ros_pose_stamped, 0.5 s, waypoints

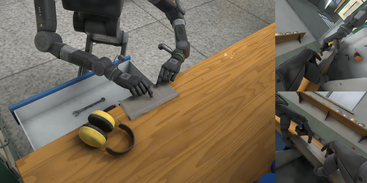R 423 320 146, 28 63 -72, 29 66 69, 44, tips 15 7 124, 15 87 125, 6 44 75, -10 40 66, -21 39 60. L 342 382 146, 65 -25 -72, -67 26 -70, 40, tips 15 -9 124, 15 -83 125, 6 -43 74, -10 -41 66, -21 -39 59. Camera 1053 308 904, -65 -2 -76, -13 99 9
right_pose: {position: {x: 0.4233, y: 0.3203, z: 0.1455}, orientation: {x: 0.192, y: 0.907, z: 0.366, w: 0.078}}
right_gripper: {position: 0.0437}
right_thumb: {thumb_x: 0.0148, thumb_y: 0.0068, thumb_z: 0.1241}
right_index: {index_x: 0.0148, index_y: 0.0870, index_z: 0.1253}
right_middle: {middle_x: 0.0065, middle_y: 0.0440, middle_z: 0.0745}
right_ring: {ring_x: -0.0102, ring_y: 0.0403, ring_z: 0.0658}
right_little: {little_x: -0.0213, little_y: 0.0391, little_z: 0.0600}
left_pose: {position: {x: 0.3419, y: 0.3821, z: 0.1462}, orientation: {x: -0.524, y: 0.764, z: -0.310, w: 0.214}}
left_gripper: {position: 0.0396}
left_thumb: {thumb_x: 0.0147, thumb_y: -0.0085, thumb_z: 0.1244}
left_index: {index_x: 0.0145, index_y: -0.0830, index_z: 0.1250}
left_middle: {middle_x: 0.0064, middle_y: -0.0432, middle_z: 0.0745}
left_ring: {ring_x: -0.0100, ring_y: -0.0406, ring_z: 0.0658}
left_little: {little_x: -0.0213, little_y: -0.0392, little_z: 0.0592}

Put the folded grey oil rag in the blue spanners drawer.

right_pose: {position: {x: 0.4240, y: 0.3221, z: 0.1442}, orientation: {x: 0.192, y: 0.907, z: 0.367, w: 0.078}}
right_gripper: {position: 0.0458}
right_thumb: {thumb_x: 0.0149, thumb_y: 0.0050, thumb_z: 0.1240}
right_index: {index_x: 0.0148, index_y: 0.0885, index_z: 0.1252}
right_middle: {middle_x: 0.0065, middle_y: 0.0442, middle_z: 0.0738}
right_ring: {ring_x: -0.0103, ring_y: 0.0403, ring_z: 0.0659}
right_little: {little_x: -0.0211, little_y: 0.0393, little_z: 0.0595}
left_pose: {position: {x: 0.3370, y: 0.3839, z: 0.1524}, orientation: {x: -0.524, y: 0.764, z: -0.310, w: 0.213}}
left_gripper: {position: 0.0289}
left_thumb: {thumb_x: 0.0147, thumb_y: -0.0154, thumb_z: 0.1244}
left_index: {index_x: 0.0145, index_y: -0.0732, index_z: 0.1250}
left_middle: {middle_x: 0.0064, middle_y: -0.0430, middle_z: 0.0741}
left_ring: {ring_x: -0.0101, ring_y: -0.0408, ring_z: 0.0654}
left_little: {little_x: -0.0210, little_y: -0.0394, little_z: 0.0587}
